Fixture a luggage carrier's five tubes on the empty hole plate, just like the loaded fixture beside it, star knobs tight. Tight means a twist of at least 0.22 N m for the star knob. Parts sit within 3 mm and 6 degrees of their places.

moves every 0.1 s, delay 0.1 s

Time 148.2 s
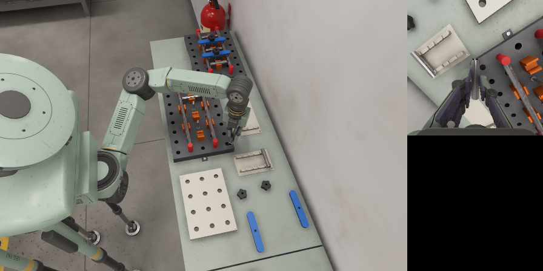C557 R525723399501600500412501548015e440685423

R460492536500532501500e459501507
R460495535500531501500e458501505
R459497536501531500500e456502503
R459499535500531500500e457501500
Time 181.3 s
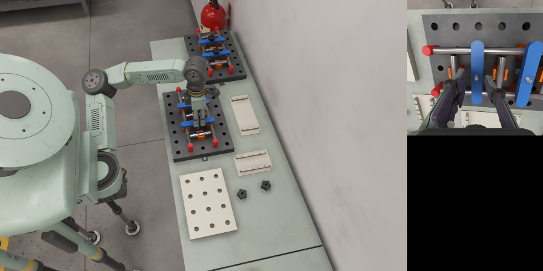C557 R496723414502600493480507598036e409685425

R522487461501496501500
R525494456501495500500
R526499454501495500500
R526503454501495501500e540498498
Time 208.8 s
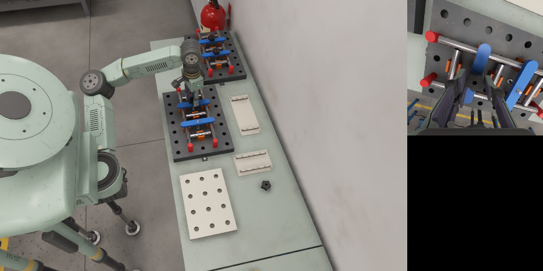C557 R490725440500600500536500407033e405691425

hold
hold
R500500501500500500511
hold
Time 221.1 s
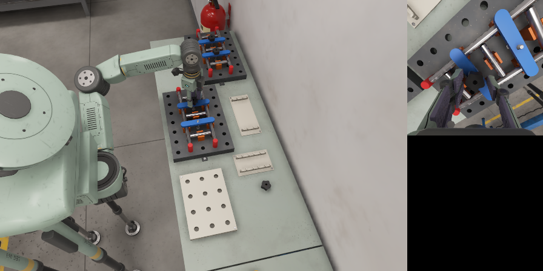C557 R490725440500600500456500410044e403682422

R500500500500501500460
R500500500500501500460
R500500500500500500460
R500500500500500500460
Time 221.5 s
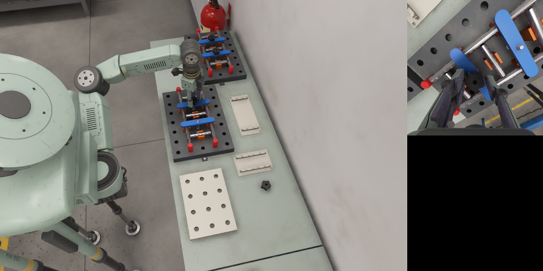C557 R490725440500600500456500410038e403682422

hold
hold
hold
hold
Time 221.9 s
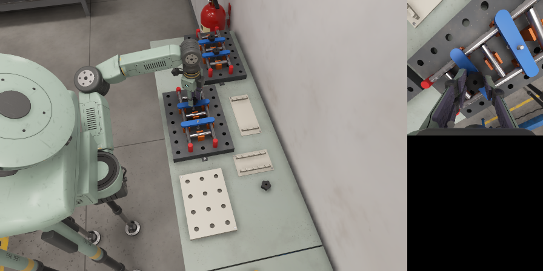C557 R490725440500600500456500410032e403682422

hold
hold
R500500500500522500500
R500500500500544500500
R500500500500552500500
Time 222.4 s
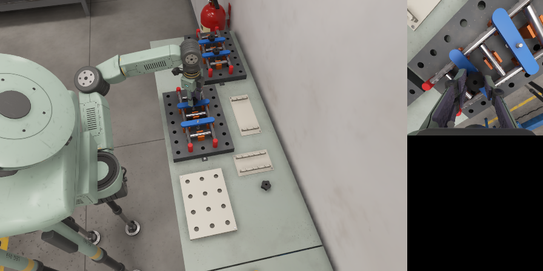C557 R490725440500600500437500423032e403684423

R500500500500553500500
R500500500500553500500e501505502
R500500500500553500500
R500500500500553500500e501503501
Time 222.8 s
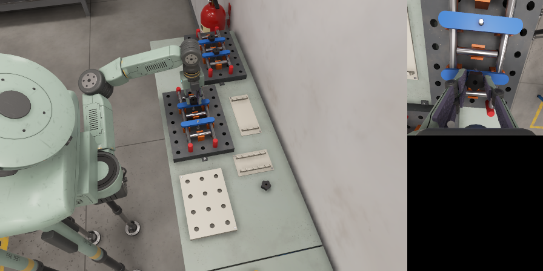C557 R490725440500600500400500492032e404688425

R500500500500552500500e499496498
R500500500500553500500
R500500500500553500500e500500500
R500500500500552499500e499497499
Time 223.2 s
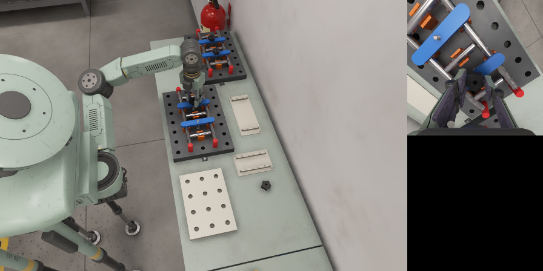C557 R490725440500600500418500558032e404688425

R500500500500552499500e499500500
R500500500500554499500e499498499
R500500500500553499500
R500500500500553499500e499501500
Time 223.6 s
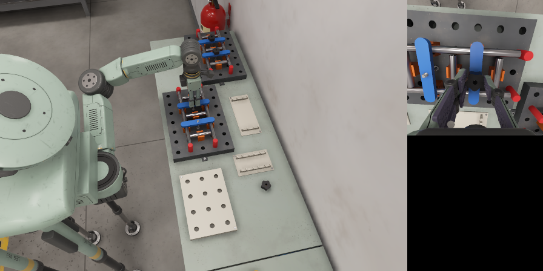C557 R490725440500600500494500600032e404688424

R500500500500553499500e499497499
R500500500500553499500
R500500500500553499500e499500500
R500500500500553499500
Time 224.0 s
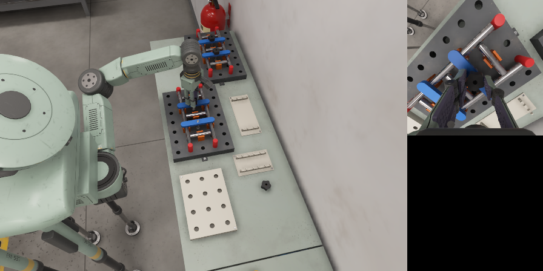C557 R490725440500600500568500573032e404687424

R500500500500551499500e500505502
R500500500500542499500e499497499
R500500500500533500500e499495498
R500500500500528500500
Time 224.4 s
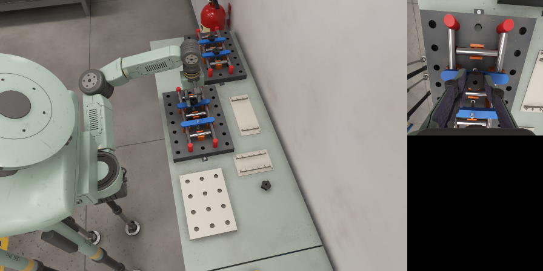C557 R490725440500600500598500519032e404688424

R500500500500526500500
R500500500500520500500
R500500500500514500500
R500500500500510500500
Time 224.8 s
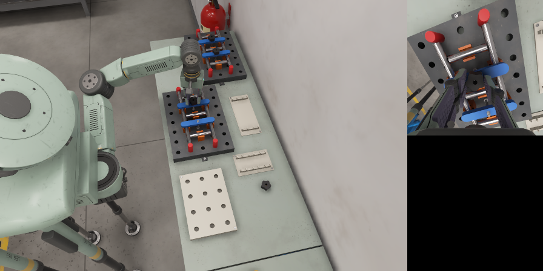C557 R490725440500600500599500483032e404689425

R500500500500510500500
R500500500500510500500e499497499
R500500500500509500500e498492497
R500500500500507500500
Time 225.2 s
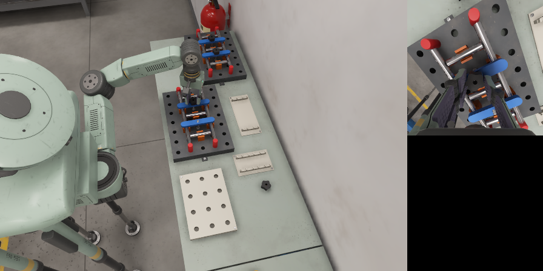C557 R490725440500600500595500469032e404688425

hold
hold
R500500500500501500516
hold
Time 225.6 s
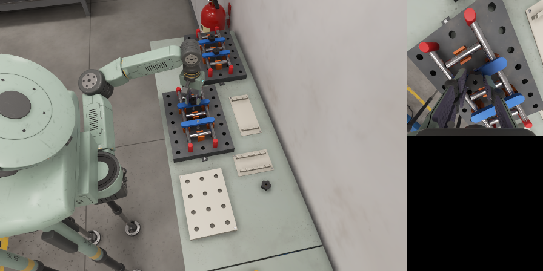C557 R490725440500600500594500466032e404688424

hold
hold
hold
hold
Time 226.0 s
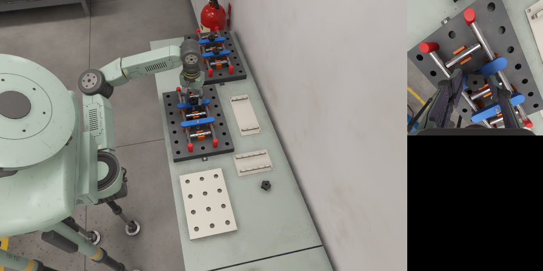C557 R490725440500600500594500465048e404688424

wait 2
R500494500
R501487498
R506481492500496500500
R513478484500490500500
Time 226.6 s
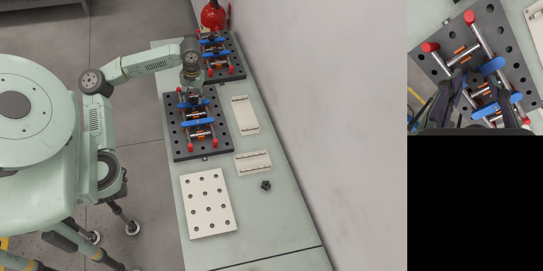C557 R490722439500600500594500466048e405685424

R522483473500481500500
R530488463500474500500
R534494458500471500500e530491499
R534498458499470500500e534500502
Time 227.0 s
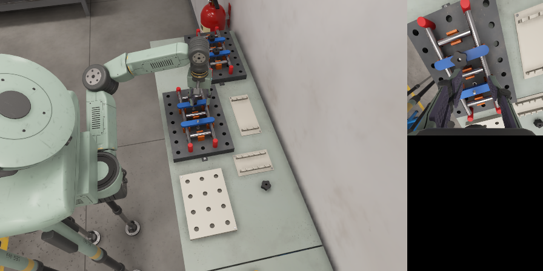C557 R501715426500600501600500497048e416678422

R533502458499470500500e535504502
R534503456500470500500e535496497
R534504457500470500500
R533506458500470499500
